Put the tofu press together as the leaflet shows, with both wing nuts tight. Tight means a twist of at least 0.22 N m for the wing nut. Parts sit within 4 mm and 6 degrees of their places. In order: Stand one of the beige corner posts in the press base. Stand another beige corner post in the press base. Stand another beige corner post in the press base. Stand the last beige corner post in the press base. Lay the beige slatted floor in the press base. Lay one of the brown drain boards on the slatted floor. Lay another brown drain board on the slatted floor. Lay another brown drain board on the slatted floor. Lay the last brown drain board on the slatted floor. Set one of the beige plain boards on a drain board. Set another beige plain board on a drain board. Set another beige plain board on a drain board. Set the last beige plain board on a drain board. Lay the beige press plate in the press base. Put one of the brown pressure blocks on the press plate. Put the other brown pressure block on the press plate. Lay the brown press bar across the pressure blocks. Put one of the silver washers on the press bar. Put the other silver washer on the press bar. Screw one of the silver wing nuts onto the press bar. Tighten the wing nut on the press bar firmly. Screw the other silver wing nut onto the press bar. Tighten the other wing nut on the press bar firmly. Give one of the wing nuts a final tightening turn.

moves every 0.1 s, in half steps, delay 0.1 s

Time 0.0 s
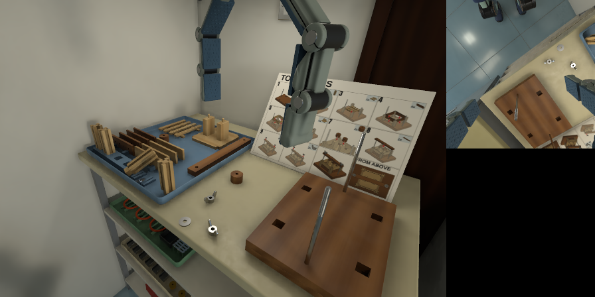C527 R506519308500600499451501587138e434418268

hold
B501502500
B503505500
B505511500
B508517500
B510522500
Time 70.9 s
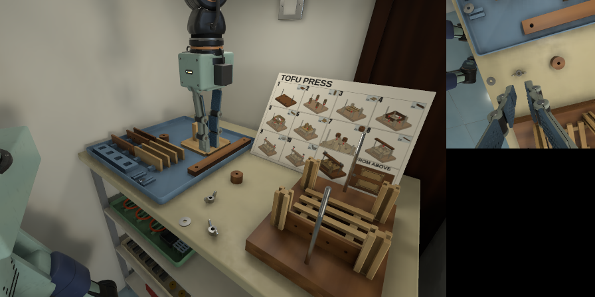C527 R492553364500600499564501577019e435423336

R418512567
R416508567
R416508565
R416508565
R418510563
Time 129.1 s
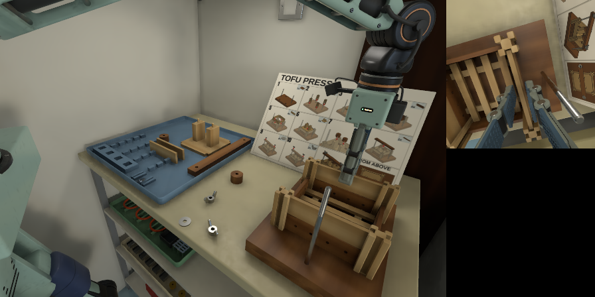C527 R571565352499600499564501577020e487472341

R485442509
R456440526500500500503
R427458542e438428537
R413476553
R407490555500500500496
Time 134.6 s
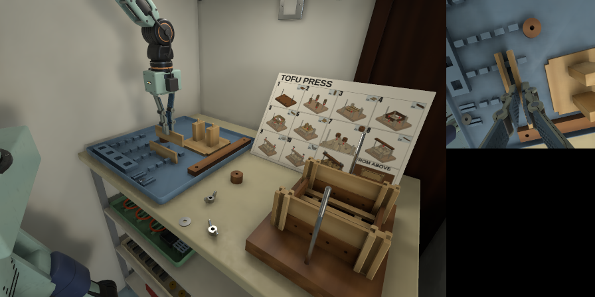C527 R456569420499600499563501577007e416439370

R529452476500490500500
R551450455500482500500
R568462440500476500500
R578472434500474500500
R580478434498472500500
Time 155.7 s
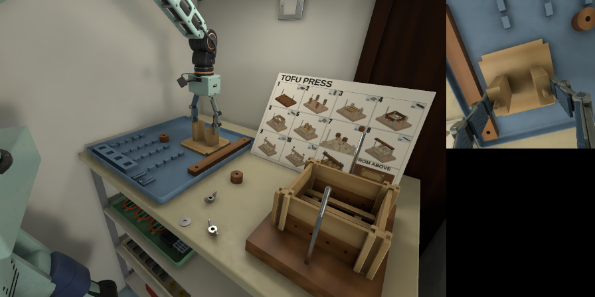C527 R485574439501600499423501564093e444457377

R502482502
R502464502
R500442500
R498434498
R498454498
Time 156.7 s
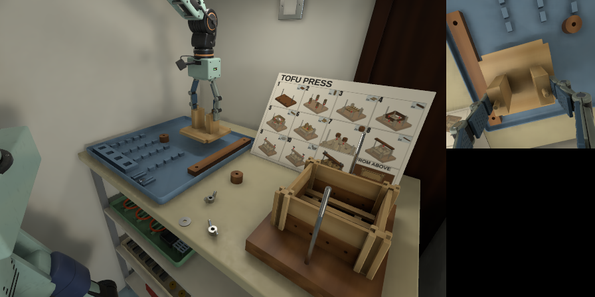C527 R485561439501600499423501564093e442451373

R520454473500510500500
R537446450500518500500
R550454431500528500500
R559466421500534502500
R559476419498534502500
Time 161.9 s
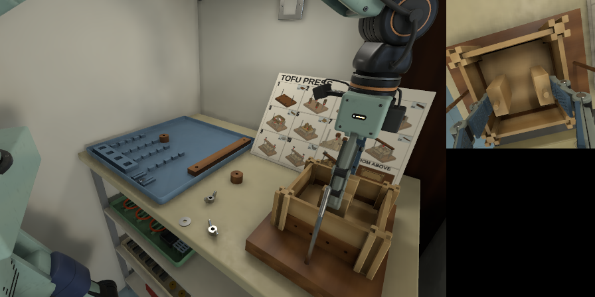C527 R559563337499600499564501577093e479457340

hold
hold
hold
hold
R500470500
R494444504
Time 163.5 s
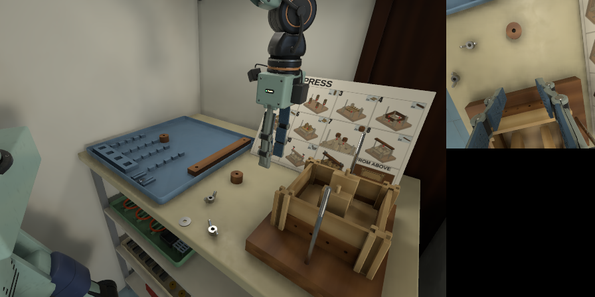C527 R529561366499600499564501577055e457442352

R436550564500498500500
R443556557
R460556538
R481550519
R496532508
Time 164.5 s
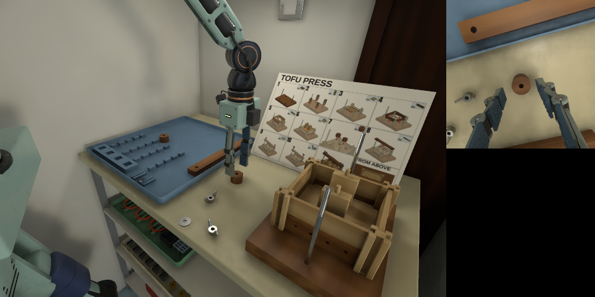C527 R512580383499600499563501577055e452448364

R500502500
R500512502
R500524502500500502500
R500530500
R500530500
R500522500
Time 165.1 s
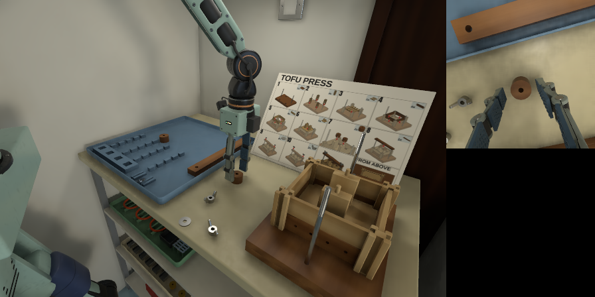C527 R512585383498600499563502577055e454451365

R502512500
hold
hold
R498500500500500500466
hold
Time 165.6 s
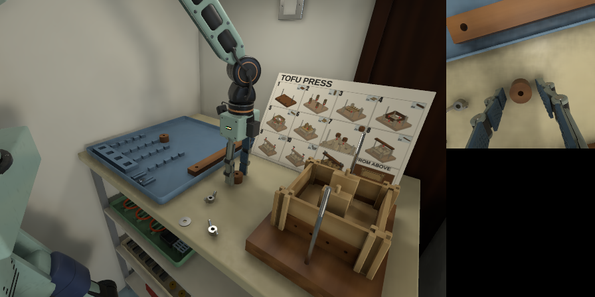C527 R512587383498600499563502577055e456453366

R500500500
hold
hold
hold
R500498500
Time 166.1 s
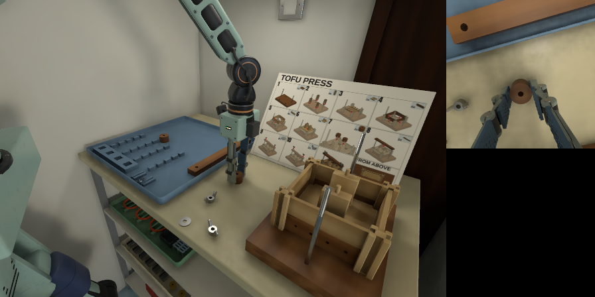C527 R512587383498600499563502577034e456453366

R502484500
R502466500
R502446500
R502438500
R500458502500500500500
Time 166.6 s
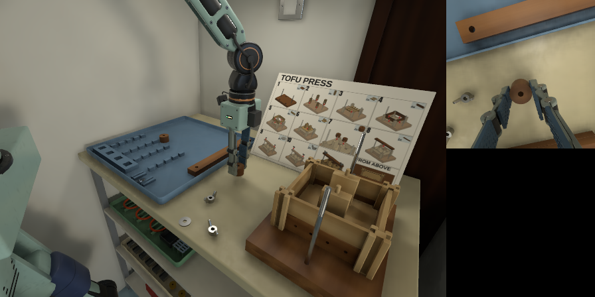C527 R513579383499600500563501577034e453449364

hold
hold
hold
R507478490
R517454479
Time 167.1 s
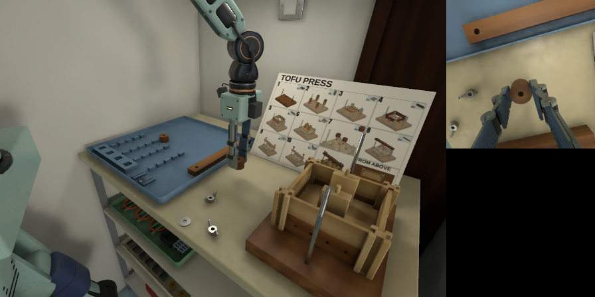C527 R513575383498600499563502577034e451446363

R530442460
R543444444
R554452437
R556460431
R558462429
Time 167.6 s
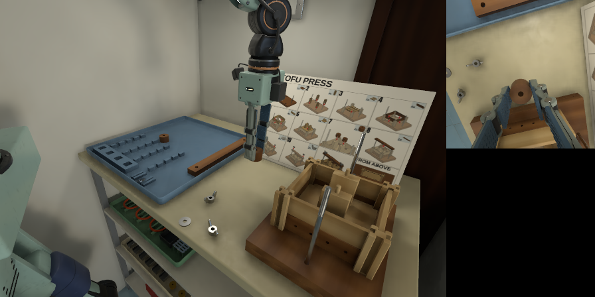C527 R524560370499600500563501577034e453440354

R556462427500502500500
R554466427
R556470425
R558474425e531512476
R558476425
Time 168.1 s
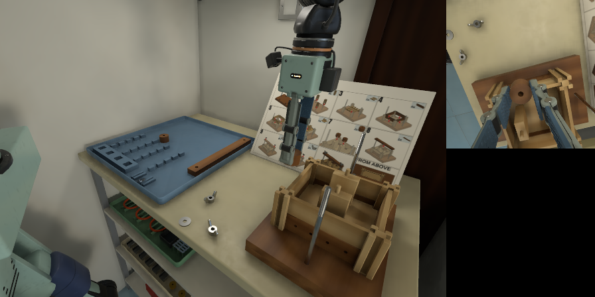C527 R539551349498600500564501577034e461440345

R558476425
R556482429
R543500446
R526518465
R511518485
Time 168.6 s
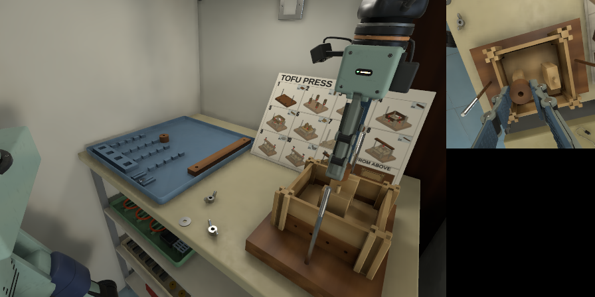C527 R553548332498600500564501577034e471446337

R502510496
hold
R500500500
hold
hold
R498504500
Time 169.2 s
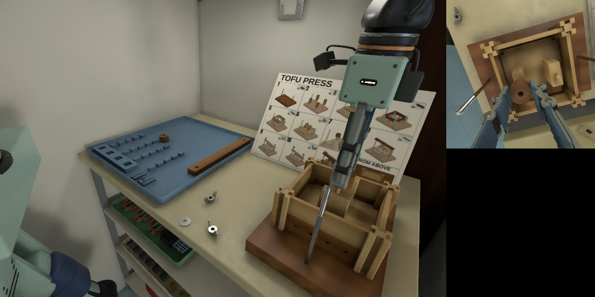C527 R554550330498600500564501577034e472447336

R498506502498500500500
R498508502
R500508500
R500510498
R500512500
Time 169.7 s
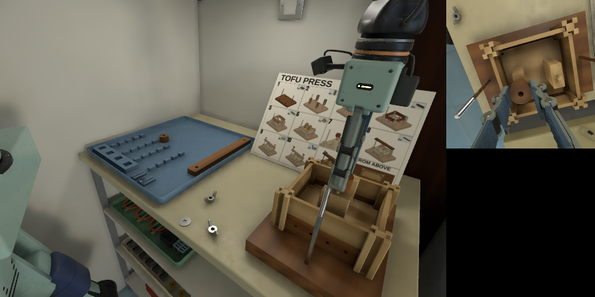C527 R554551330499600499564502577034e473447337

R500516500
R500518500
R500514500
hold
hold
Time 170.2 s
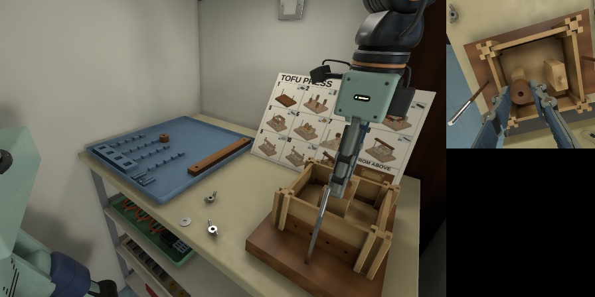C527 R554555330499600499564502577034e474449337

R500504500500500500516
hold
hold
hold
hold
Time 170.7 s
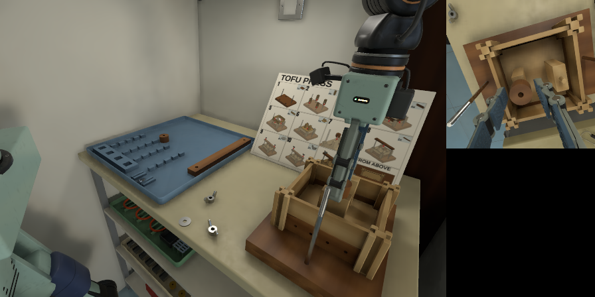C527 R554555330499600499564502577050e474449337

hold
R496470504
R487446511500500500506
R460456538500496500500
R436482564500492502500
R427500580500492502500
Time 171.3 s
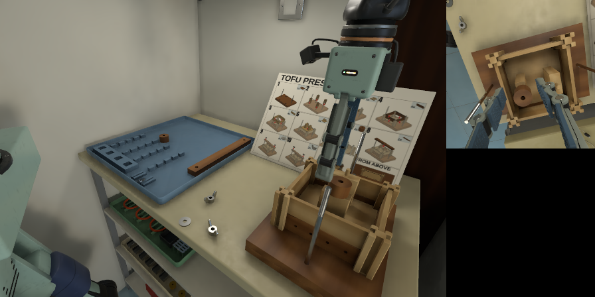C527 R548547336499600499562501578056e468443338

R427508580500492500500
R427512580500490500500
R429514580500490502500
R427514580500490502500
R428512576500490500500e454488527
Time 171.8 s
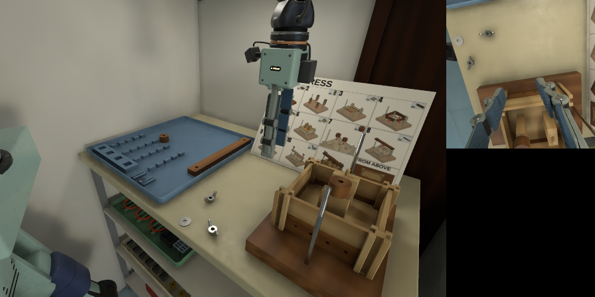C527 R528550359499600499555502583056e454436345

R425512578500488500500
R425514578500488502500
R425514578502488502500
R428514576502488500500
R428516576500490500500
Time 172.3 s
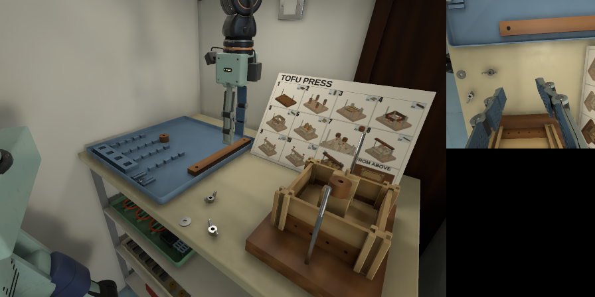C527 R507554380499600499545501589056e442433352

R430518576500490502500
R429516578500488502500
R427514580502488500500
R423514582502488500500
R421514580500488500500
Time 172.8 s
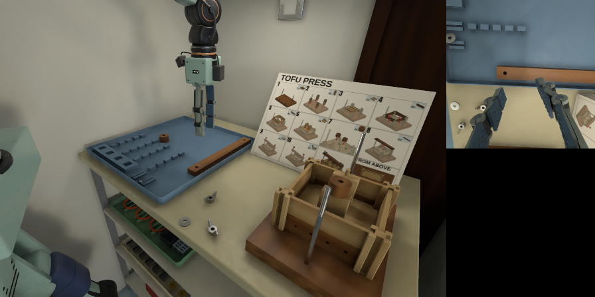C527 R487558402499600499536501593056e433434359

R423516580500490500500
R425514578502490500500
R426514576502488500500
R428514576502490500500
R425520578500490502500
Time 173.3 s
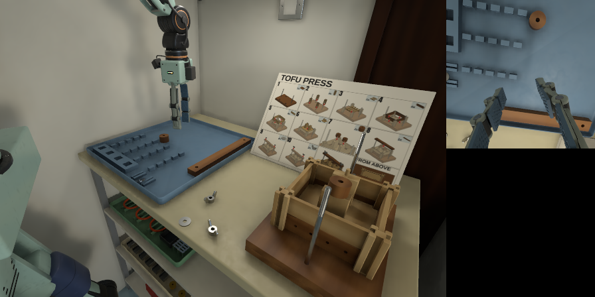C527 R466562424500600499525501597056e424438367

R428526576500490502500e466536542
R432538574502490500500e467542544
R440548567502492500500
R457554548502494500500
R474552527
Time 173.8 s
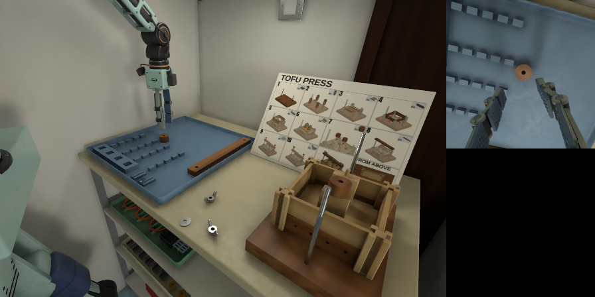C527 R447572443499600498517502598056e416449379

R487534509
R496514502
hold
hold
hold
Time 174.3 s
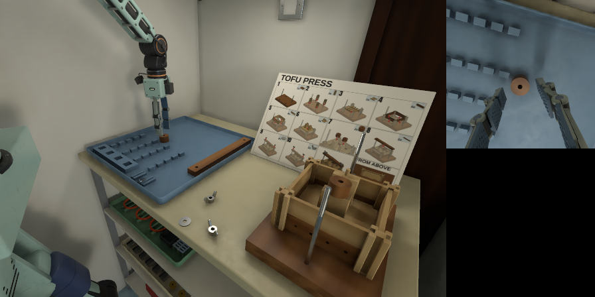C527 R445578446499600499516501599056e415454383

R500512498
R500526498500498500500
R500532498
R500530498
R498522500
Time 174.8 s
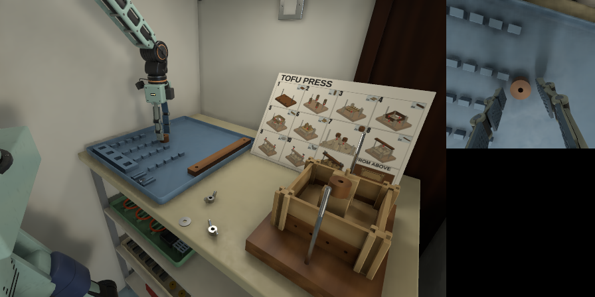C527 R445584445499600499516501599056e415456384

R500512502
R500504502
hold
R500500500500500500466
hold
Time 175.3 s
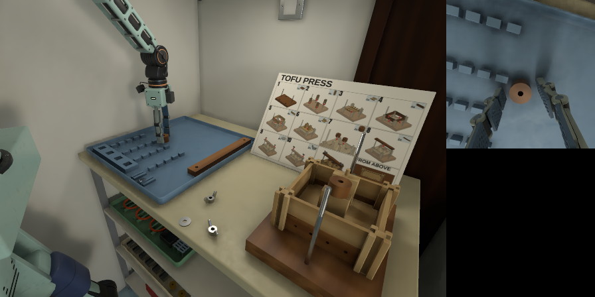C527 R445586445499600499516501599056e416458385

hold
hold
hold
hold
R500498500
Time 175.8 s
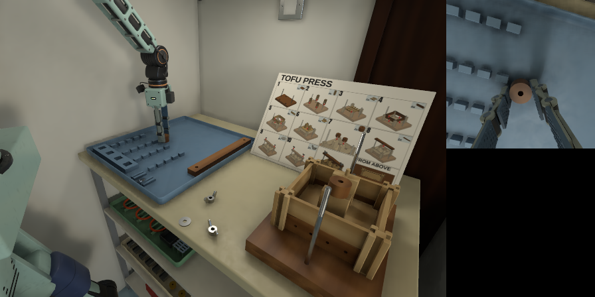C527 R445586445499600499516501599035e416458386

R498484500
R498464498
R498444498
R500436500
R500458500
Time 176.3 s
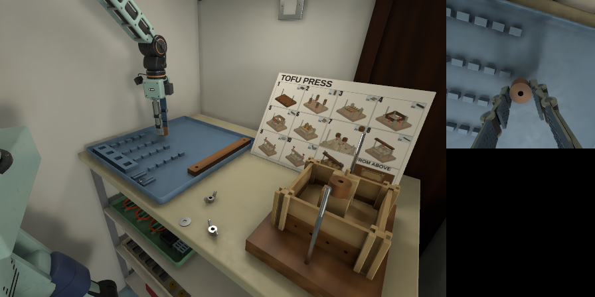C527 R444577445499600499516501599034e415454383

hold
hold
hold
hold
R513476491
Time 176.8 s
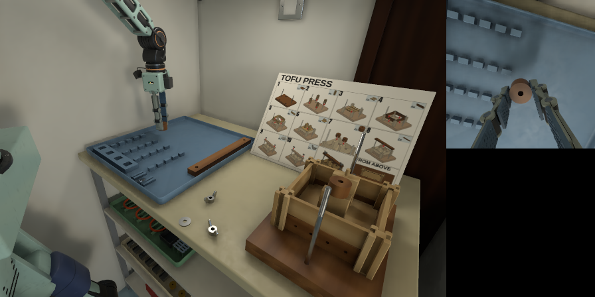C527 R444573445499600499516501599034e414451381

R527454480
R546450461500498500500
R565458446500496500500
R576468438500496500500
R580476434498496500500
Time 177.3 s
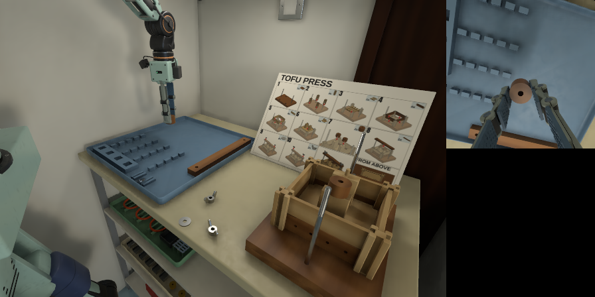C527 R456563435500600500514500599034e418443374

R580482434498496500500
R578484434500496500500
R580484432500494500500
R580482432498494500500
R580484434498496500500
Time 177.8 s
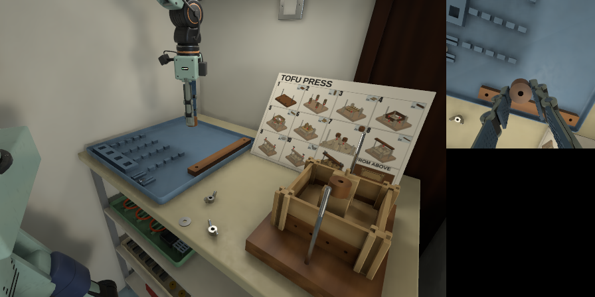C527 R479558417499600500509500600034e429437364

R578486434498496500500
R578488432500496500500
R580488432500494500500
R580486434500494498500e533500482
R580486434498496498500
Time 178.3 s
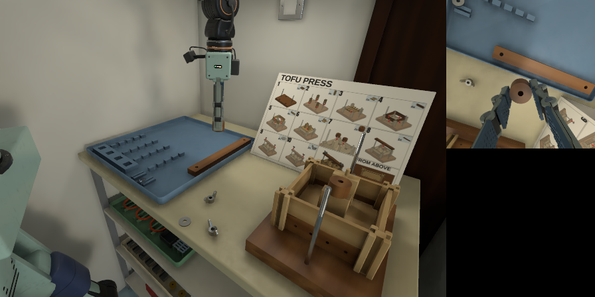C527 R501554398499600499504501600034e440435356

R578486436498496500500
R578486436500494500500
R580486434500494498500
R580486432500496498500
R580488432500496500500
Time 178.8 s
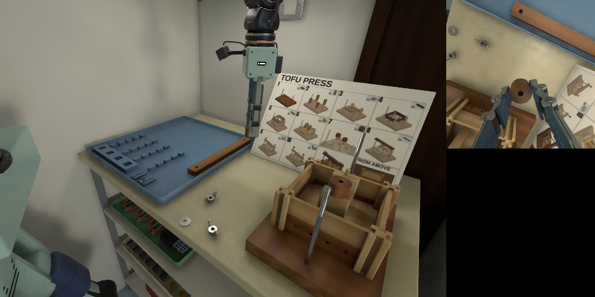C527 R522550380499600499499501600034e450436351

R582488433500496500500
R582490435500494498500
R580488434
R580488432500496500500
R582488433500496500500
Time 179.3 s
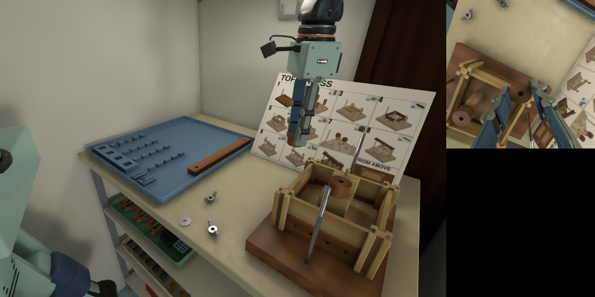C527 R545546362499600499495501600034e464442344

R580494434500496498500
R574500438500496498500
R555514451
R536526470
R517522487498498498500
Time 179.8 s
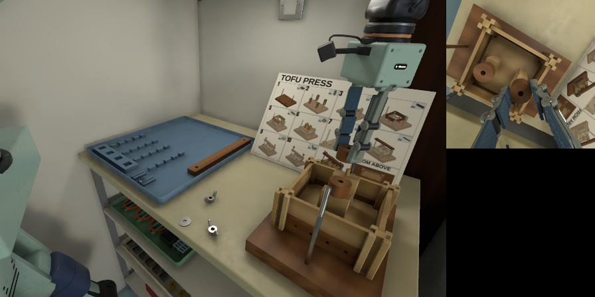C527 R563547346499600500492500600034e479454335

R504510496
hold
R500500502
hold
hold
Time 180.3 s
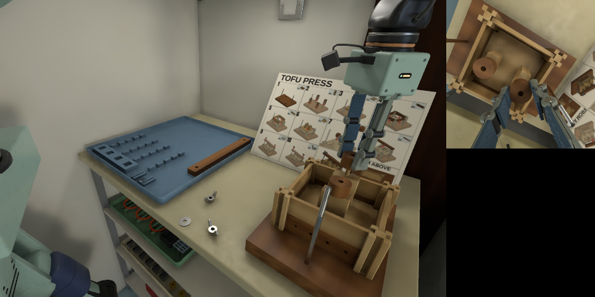C527 R565549345500600499491501600034e480456335

R500504500502500500500
R498508498
R498510498
R500508500
R500510500
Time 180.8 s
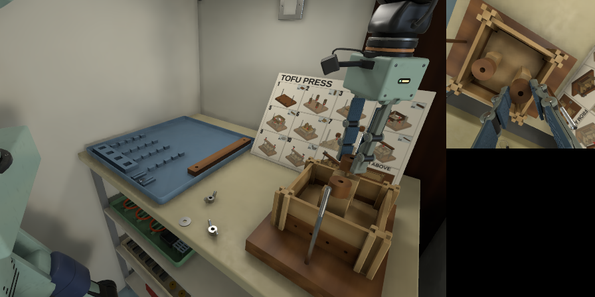C527 R565551345500600500491500600034e481456335

R500512500
R500516500
R500516500
R500512500
hold
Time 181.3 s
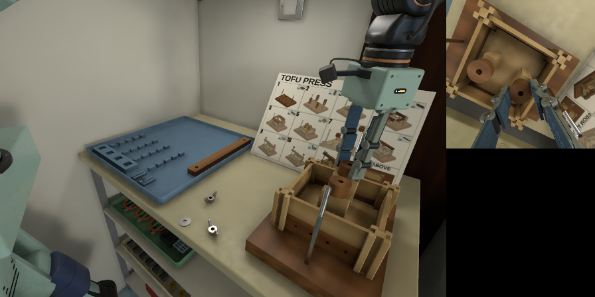C527 R565555345500600500491500600034e481457335

hold
R500502500500500500515
hold
hold
hold
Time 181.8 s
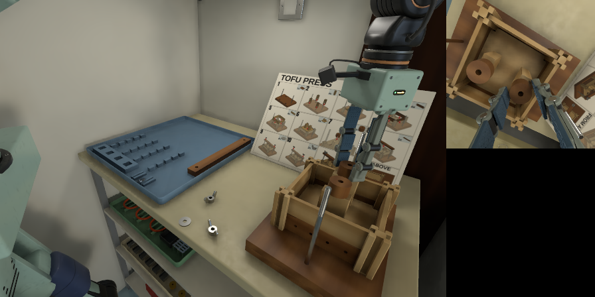C527 R565555345500600499491501600048e481457335

hold
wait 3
R498470504
R491444512500500500460
R466450538500492500460e467466520
R442478567500482502460
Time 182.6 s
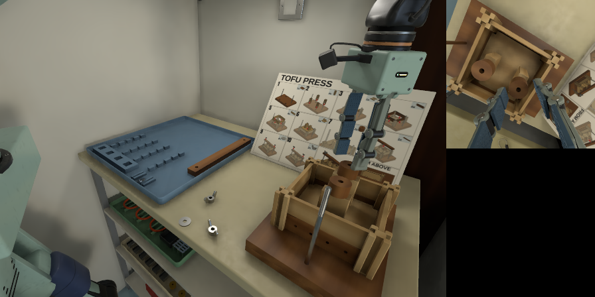C527 R563547346500600500490500600044e480455335

R431502580498478500468
R431518578498478500500
R429526580500476502500
R431530580500474502500
R431532580500474500500
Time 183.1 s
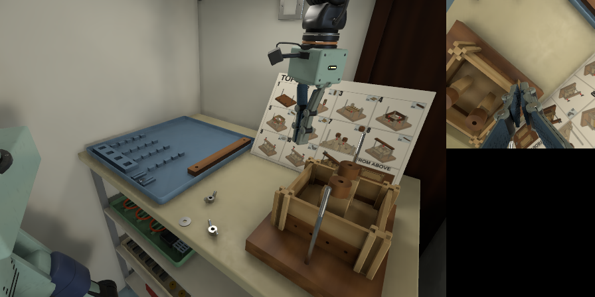C527 R544550368500600499469501595003e468446344

R431532580500474500500
R431532580500472500500
R429534582500472500500
R432534576500474500500
R432536574500474502500
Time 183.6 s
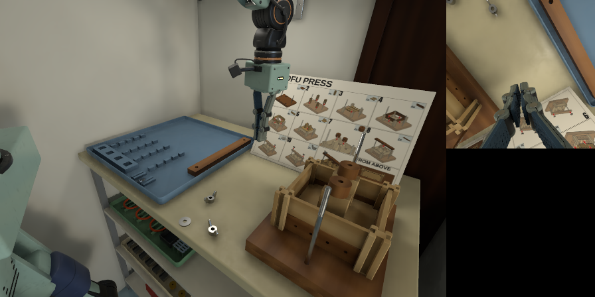C527 R525560391501600499445502584003e459444353

R436538574500474502500
R433542578502476500500
R436550576502476500500
R440556571500478500500e483532547
R459556552500484500500e490534541
